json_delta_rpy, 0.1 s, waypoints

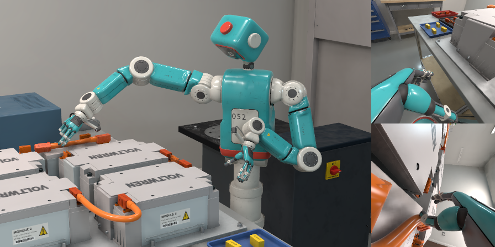R 325 -541 1004, 30 -58 -76, 94 29 16, 33, tips 18 23 81, 16 66 83, 4 66 83, -6 26 44, -14 26 39. L 244 -6 925, 34 -66 -67, -69 -66 30, 63, tips 10 8 81, 14 -69 82, 3 -70 83, -8 -70 80, -19 -69 68. Camera 2035 298 1588, -93 -24 -27, -25 97 0

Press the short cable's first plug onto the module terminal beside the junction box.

{"right": {"position": {"x": -5.9, "y": -3.8, "z": -2.9}, "rotation": {"roll": -0.4, "pitch": 0.6, "yaw": -0.2}, "grip": 0.99, "thumb": {"thumb_x": -10.4, "thumb_y": -44.8, "thumb_z": -6.5}, "index": {"index_x": 0.1, "index_y": -0.3, "index_z": -0.3}, "middle": {"middle_x": 0.0, "middle_y": 0.4, "middle_z": -0.9}, "ring": {"ring_x": 0.0, "ring_y": -0.1, "ring_z": 0.0}, "little": {"little_x": 0.1, "little_y": 0.0, "little_z": 0.0}}, "left": {"position": {"x": -0.7, "y": -0.4, "z": 0.1}, "rotation": {"roll": 0.0, "pitch": -0.8, "yaw": 0.0}}}
